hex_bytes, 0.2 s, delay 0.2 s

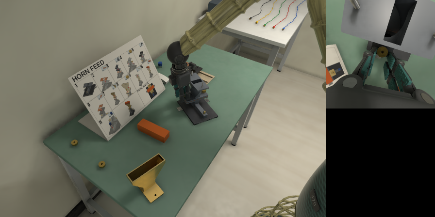R 98 690 785, 15 99 7, 42 0 -91, 29. Base. Camera 781, 1 70 71, 100 -1 0

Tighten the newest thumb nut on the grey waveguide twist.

72F7C77DD800800800C17800800800
